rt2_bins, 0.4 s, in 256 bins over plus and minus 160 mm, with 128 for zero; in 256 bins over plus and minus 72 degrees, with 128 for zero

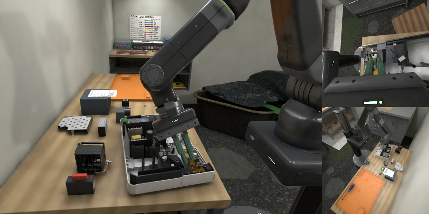R 456 116 51, -38 36 -85, 92 18 -34, 10. Camera 566 523 379, -7 -91 -41, -100 6 5

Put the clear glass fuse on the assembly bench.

0 128 128 125 128 128 128 232
